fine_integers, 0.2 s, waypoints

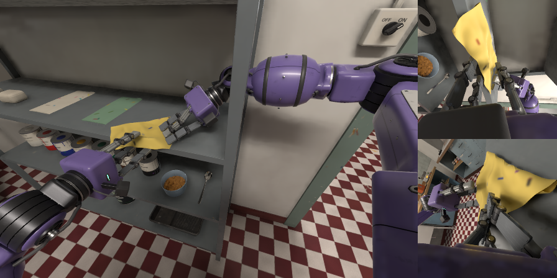R 616 -120 943, 16 82 -55, 40 -56 -72, 0. L 623 -21 935, 70 -70 -17, 14 -11 98, 40. Camera 214 -42 1231, 68 -38 -62, -48 -87 0
61604,-12014,94263,-21488,-3590,-4187,0,62337,-2141,93494,16355,6989,5580,3976

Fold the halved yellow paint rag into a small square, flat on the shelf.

61610,-11999,94188,-21494,-3594,-4197,0,62406,-2311,94203,16440,6807,5728,3976
